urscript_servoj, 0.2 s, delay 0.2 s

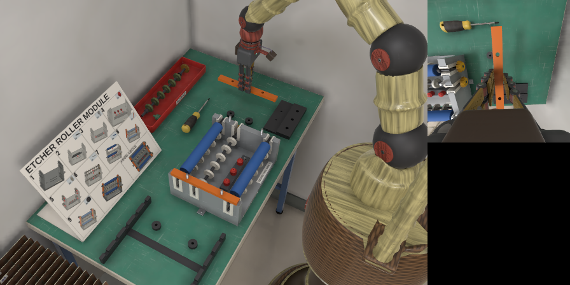R joints 29 25 34 82 0 39 -28, 565 -292 140, 0 -1 -100, -1 -100 1, 21. Torso joints 361. Base. Camera 95 818 1232, 31 -57 -76, -88 -48 0
servoj([0.5005, 0.4290, 0.5886, 1.4293, -0.0044, 0.6831, -0.4891])
rq_move(215)
set_torso([0.361])
set_base([0.000, 0.000, 0.0000])

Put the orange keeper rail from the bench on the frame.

servoj([0.4328, 0.2955, 0.6267, 1.5685, -0.0010, 0.6479, -0.4248])
rq_move(234)
set_base([0.000, 0.000, 0.0003])
